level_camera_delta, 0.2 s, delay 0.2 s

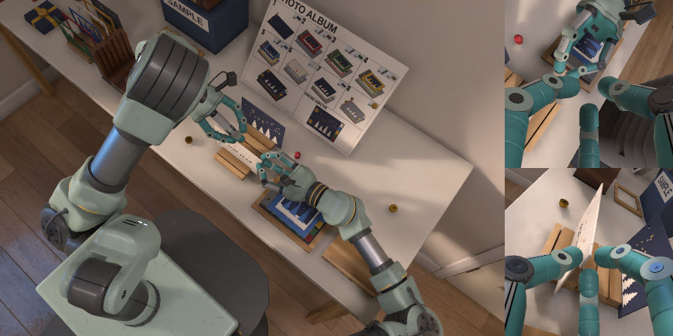R 53 891 429, -74 26 63, 65 0 76, 13, tips 0 -15 146, 12 7 146, -12 7 146. L -17 767 442, 66 67 -34, 26 -63 -73, 19, tips 0 18 147, 15 -9 147, -15 -9 147. Base. Camera 1802, 2 91 42, 100 -2 0

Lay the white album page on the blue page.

R492503507500500500501t500500500i500500500m500500500 L500500500500500500501t500500500i500500500m500500500 B500500500
